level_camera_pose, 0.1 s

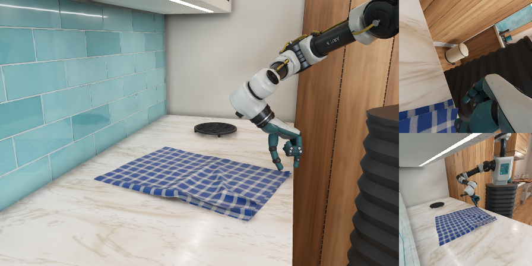R 249 341 875, 13 94 -32, 97 -4 25, 19, tips 15 23 124, 15 71 125, 6 43 74, -10 40 66, -21 39 59. Camera 376, 0 27 96, 100 0 0
R562585469513594468597496525019t500500500i500500500m500500500r500500500l500500500

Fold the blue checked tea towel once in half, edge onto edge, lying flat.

R562588469515594469597493525019
